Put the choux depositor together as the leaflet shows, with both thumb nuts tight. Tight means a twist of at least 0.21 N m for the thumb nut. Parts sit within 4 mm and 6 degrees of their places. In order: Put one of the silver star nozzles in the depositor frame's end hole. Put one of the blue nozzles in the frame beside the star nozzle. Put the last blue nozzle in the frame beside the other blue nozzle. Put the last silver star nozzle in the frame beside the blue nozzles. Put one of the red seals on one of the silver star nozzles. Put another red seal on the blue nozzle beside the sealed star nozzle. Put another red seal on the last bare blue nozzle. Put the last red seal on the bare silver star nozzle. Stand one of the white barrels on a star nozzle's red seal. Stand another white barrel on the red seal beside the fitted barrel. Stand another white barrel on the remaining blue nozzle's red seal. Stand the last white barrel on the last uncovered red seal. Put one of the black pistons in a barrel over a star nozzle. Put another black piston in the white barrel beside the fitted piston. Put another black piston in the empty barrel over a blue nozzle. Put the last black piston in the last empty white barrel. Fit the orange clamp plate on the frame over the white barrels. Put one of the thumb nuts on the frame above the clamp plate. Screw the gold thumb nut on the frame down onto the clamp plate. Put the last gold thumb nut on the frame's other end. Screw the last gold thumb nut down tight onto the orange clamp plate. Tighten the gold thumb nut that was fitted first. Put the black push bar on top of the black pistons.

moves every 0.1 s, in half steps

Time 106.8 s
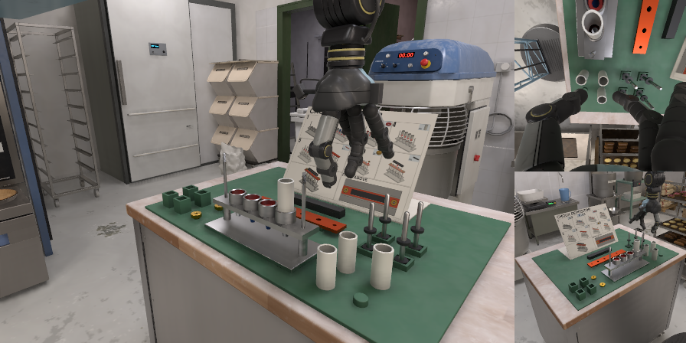C517 R538541384501600501572499570044t500465676i530624658m500532678r470625657e525358371

R577552442
R564570451i500501499
R547584461
R529582475
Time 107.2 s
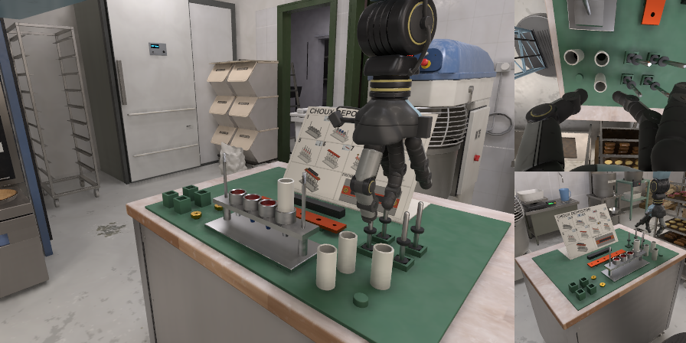C517 R551552375500600500572500570044t500465676i530622659m500532678r470624657e542370366

R514566489
R505542497i500502498
hold
R500504500
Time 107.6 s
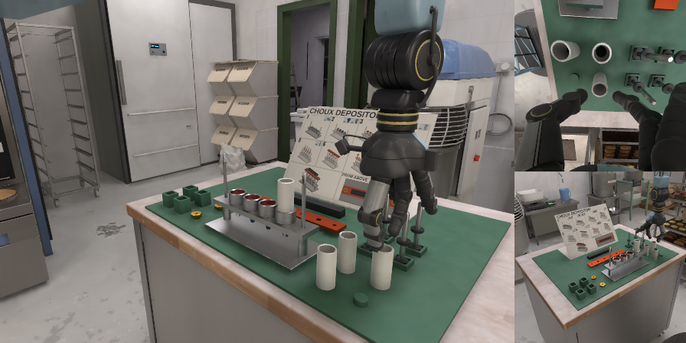C517 R554564372500600500572500570044t500465676i530623658m500532678r470624657e547380367

hold
hold
R498508501
R497518499
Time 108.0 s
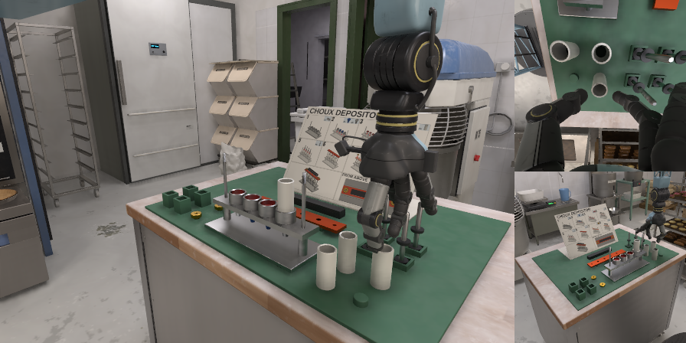C517 R554565372501600500572499569044t500465676i530623659m500532678r470624657e548380367

R497528499
R500530500t500501500i500502498m500498500
R500530500t500505500m500495500
R500526500
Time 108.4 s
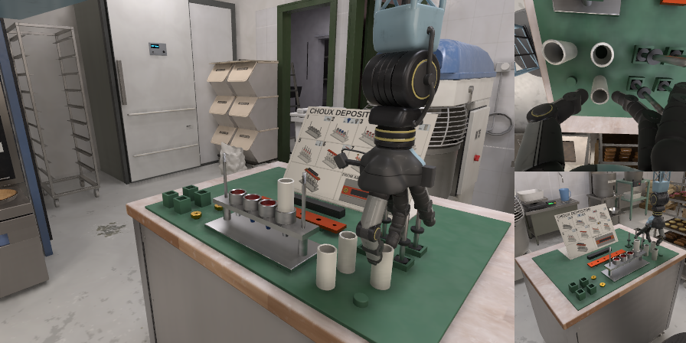C517 R553571372501600500572500569039t500468676i530622659m500530678r470624657e550386368

R500516500t500505500m500495500
R500506500t500505500m500495500
Rt500502500i500502498m500497500
Rt500506498i500499500m500490497r500498502
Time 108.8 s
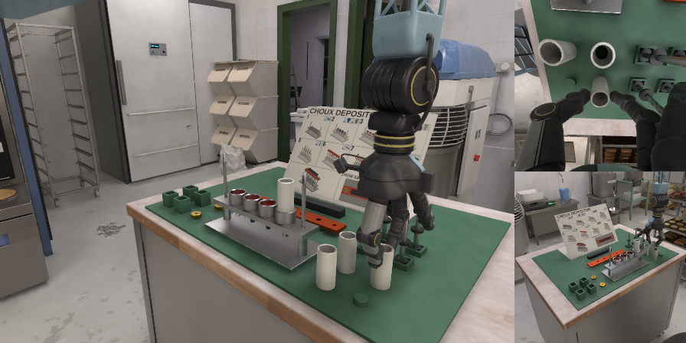C517 R553573372501600500572499569032t500471676i530622660m500526678r470624658e550388369

Rt500511496i500496503m500481493r500494505
Rt500514496i500494505m500478492r500490508
Rt500514495i500494504
Rt500514496i500495503r500492506
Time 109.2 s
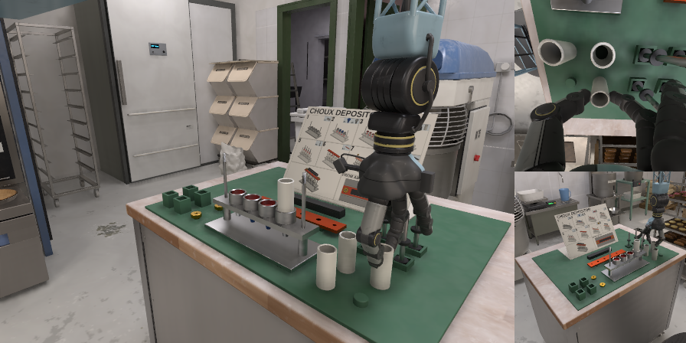C517 R553573372501600500572499569029t500472675i530613667m500524677r470616664e551388369

Ri500496503r500492505
Rr500492505
Ri500502499r500492505
R500490500r500492505
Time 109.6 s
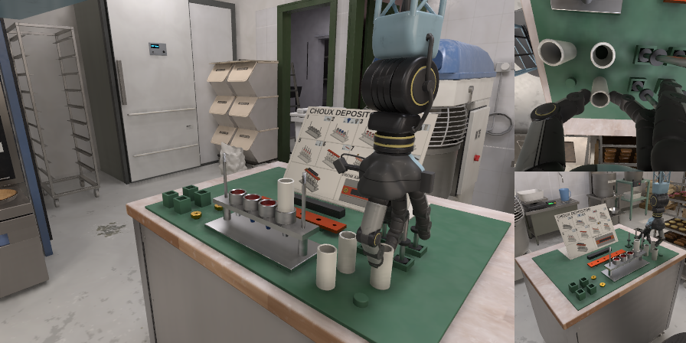C517 R553573372501600500572499569029t500473675i530608670m500524678r470607670e551388369

R500474500r500492504
R498446501
R497420502
R494400506r500496502
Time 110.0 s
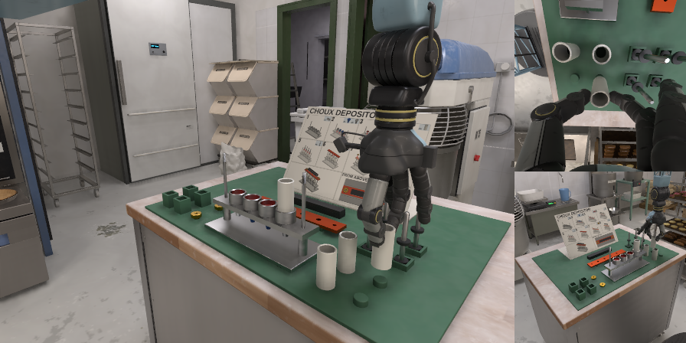C517 R553561373501600501572499570029t500473675i530608670m500524678r470598675e547379367

R487390510
R478388518
R468390527
R454400536
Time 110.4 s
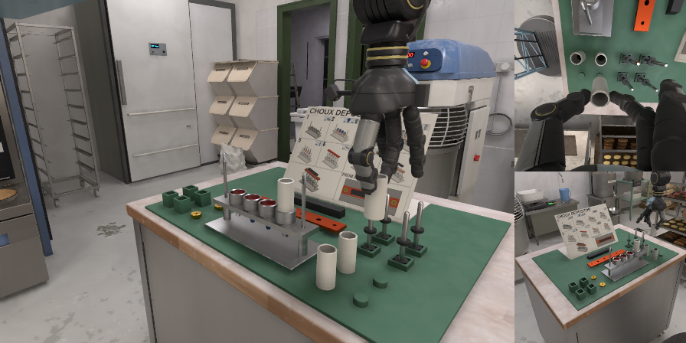C517 R548538377501600501572499569029t500473675i530608670m500524678r470595676e532358363

R444410547
R432426557
R423442565
R416460569
